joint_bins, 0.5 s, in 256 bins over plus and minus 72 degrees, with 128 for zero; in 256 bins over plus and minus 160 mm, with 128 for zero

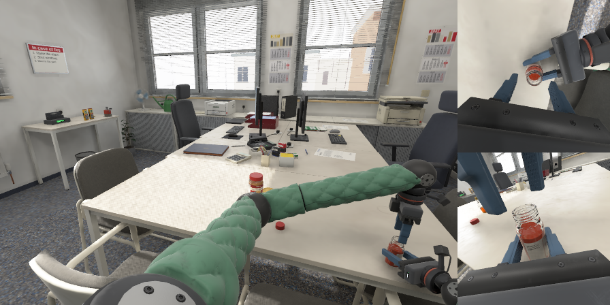R joints 53 -4 -61 66 -90 26 -48, 871 426 41, 26 95 -18, 97 -26 0, 42. L joints 64 48 -52 87 71 -106 158, 870 419 124, 0 0 -100, -79 -62 0, 62. Torso joints 528. Camera 103 90 611, 40 86 -32, 91 -42 -1

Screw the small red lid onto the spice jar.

128 128 128 128 128 128 128 75 126 137 129 134 132 129 126 144 128
